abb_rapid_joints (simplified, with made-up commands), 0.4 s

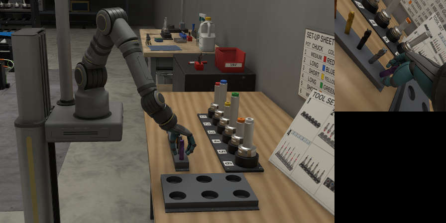R joints 56 29 5 118 68 31 -120, 384 -247 57, 0 0 -100, 99 14 0, 30, tips 13 18 104, 20 61 105, 5 60 105. Torso joints 573. Base. Camera 211 -1543 616, 9 95 -30, 100 -9 2
MoveAbsJ [56.0,28.9,5.4,118.2,68.3,31.2,-119.8], v10, fine, tool0;
g_MoveTo 30.3;
Set_thumb [12.9,17.7,104.4];
Set_index [19.8,60.7,105.1];
Set_middle [5.3,60.4,105.0];
Set_torso [573.4];
Set_base [0.0,0.0,0.0];

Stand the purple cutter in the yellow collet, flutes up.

g_MoveTo 18.5;
Set_thumb [13.0,23.9,104.4];
Set_index [19.8,54.7,105.1];
Set_middle [5.3,53.4,105.0];
